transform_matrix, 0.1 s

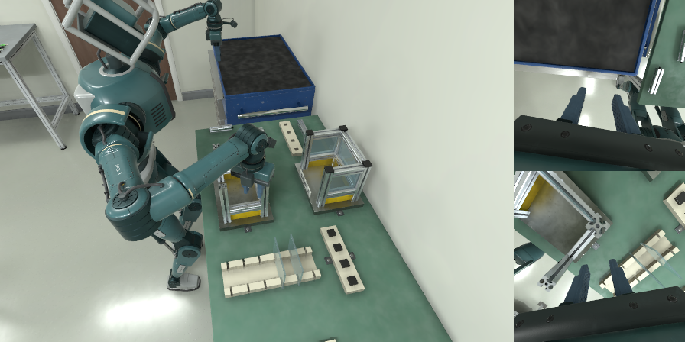R 416 -320 209, 2 5 -100, 89 -46 -1, 32. L 312 467 261, 1 2 -100, -2 -100 -2, 43. Base. Camera 382 -852 857, 6 69 -73, 100 -8 0
right matrix: 0.459 0.888 0.017 0.416 0.887 -0.460 0.049 -0.320 0.052 -0.007 -0.999 0.209; gripper: 0.032
left matrix: 1.000 -0.016 0.007 0.312 -0.016 -1.000 0.016 0.467 0.007 -0.016 -1.000 0.261; gripper: 0.043
base: 0.000 0.000 0.000

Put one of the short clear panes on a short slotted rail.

right matrix: 0.315 0.949 0.009 0.429 0.948 -0.315 0.034 -0.356 0.035 -0.002 -0.999 0.190; gripper: 0.042
left matrix: 1.000 -0.016 0.006 0.312 -0.016 -1.000 0.016 0.467 0.006 -0.016 -1.000 0.261
